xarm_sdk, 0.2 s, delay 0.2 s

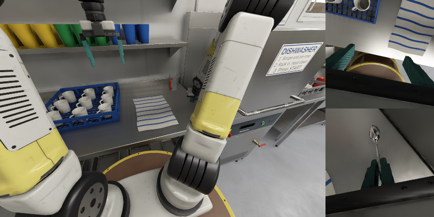R 550 -438 72, 52 -21 -83, -39 -92 0, 8. L 510 53 385, 0 0 -100, 0 -100 0, 110. Camera -53 -26 516, 77 -23 -60, -29 -96 0
right.set_servo_cartesian([549.5, -438.0, 71.6, -179.8, -33.9, -22.8])
right.set_gripper_position(62)
left.set_servo_cartesian([510.5, 53.0, 385.1, -179.9, 0.1, 0.0])
left.set_gripper_position(850)

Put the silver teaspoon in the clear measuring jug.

right.set_servo_cartesian([567.8, -432.8, 83.9, -168.3, -33.0, -36.7])
right.set_gripper_position(0)
left.set_servo_cartesian([510.4, 52.9, 385.1, -180.0, 0.1, 0.0])
